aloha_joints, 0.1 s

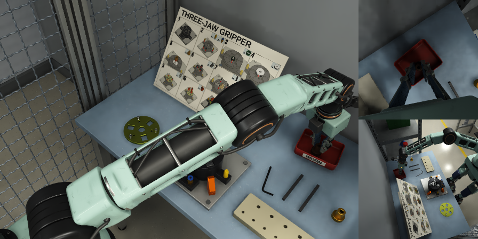R joints 24 66 19 52 -22 50 9, 743 -206 51, 25 -7 -97, -27 -96 0, 20. Torso joints 405. Base. Camera -28 -317 867, 50 45 -74, 67 -74 1
[0.420, 1.144, 0.327, 0.903, -0.376, 0.876, 0.162, 0.15, 0.405, 0.000, 0.000, 0.000]

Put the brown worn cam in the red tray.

[0.420, 1.146, 0.326, 0.905, -0.376, 0.873, 0.162, 0.00, 0.405, 0.000, 0.000, 0.000]
